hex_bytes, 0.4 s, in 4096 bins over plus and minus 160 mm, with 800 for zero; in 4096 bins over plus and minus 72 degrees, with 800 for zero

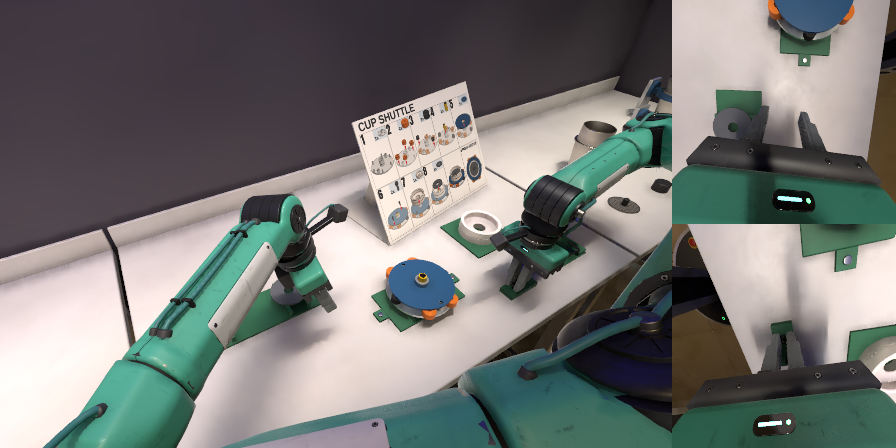R 373 579 511, 0 100 0, -51 0 86, 9. L -21 523 432, 32 94 13, 39 0 -92, 44. Base. Camera 1471, 0 64 77, 100 0 0

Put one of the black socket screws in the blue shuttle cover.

7F77FD7EA800800800F0C800800800800800800992800800800
